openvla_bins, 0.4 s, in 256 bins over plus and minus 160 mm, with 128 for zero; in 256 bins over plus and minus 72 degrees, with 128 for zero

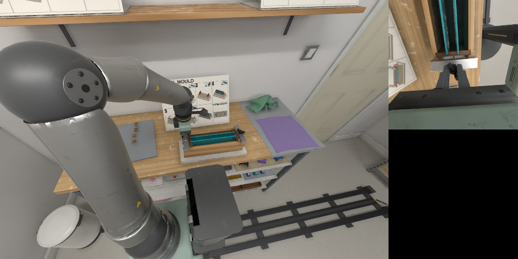R -44 29 673, 0 67 75, 15 74 -66, 16. Base. Head -100 48. Camera 1525, 0 -67 -74

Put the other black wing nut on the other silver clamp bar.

127 131 129 128 128 128 0 128 128 128 128 128
